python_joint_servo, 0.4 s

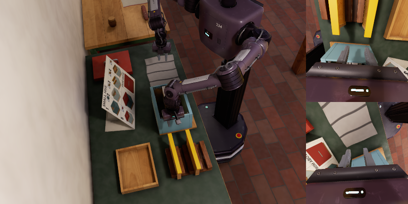R joints 101 81 -118 140 -78 -12 106, 280 -281 242, -1 0 -100, -67 74 0, 35. L joints 100 20 -127 86 -58 12 39, 519 121 199, 0 0 -100, 90 -44 0, 42. Torso joints 867. Base. Camera 1013 791 1519, -30 -52 -80, -80 60 -9
right.servo_j([1.764, 1.414, -2.063, 2.448, -1.354, -0.208, 1.842])
right.gripper.move(0.035)
left.servo_j([1.753, 0.354, -2.211, 1.494, -1.006, 0.209, 0.686])
left.gripper.move(0.042)
torso.move(0.867)
base.move(0.000, 0.000, 0.000)

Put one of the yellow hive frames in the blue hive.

right.servo_j([1.762, 1.414, -2.064, 2.446, -1.351, -0.211, 1.839])
left.servo_j([1.678, 0.407, -2.194, 1.221, -1.045, 0.278, 0.399])
torso.move(0.868)
base.move(0.000, 0.000, 0.001)
